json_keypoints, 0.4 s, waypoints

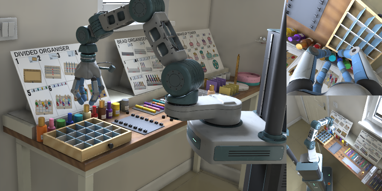R 538 -232 131, -1 0 -100, 86 51 -1, 36, tips 0 -28 157, 27 0 157, 0 28 157, -27 0 157. Base. Camera 512 1222 589, -13 -95 -29, -99 12 5
{"arm": {"points": [538.6, -232.1, 251.2, 513.7, -246.5, 131.4, 562.1, -217.8, 131.1], "thumb": [0.0, -27.7, 157.3], "index": [27.5, 0.0, 157.4], "middle": [0.0, 27.6, 157.4], "ring": [-27.4, 0.0, 157.1]}, "base": [0.0, 0.0, 0.000]}

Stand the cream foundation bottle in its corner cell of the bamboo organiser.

{"arm": {"points": [543.8, -280.5, 247.2, 515.3, -282.1, 127.3, 571.5, -279.0, 127.1], "index": [27.6, 0.0, 157.3], "middle": [0.0, 27.7, 157.4], "ring": [-27.5, 0.0, 157.0]}}
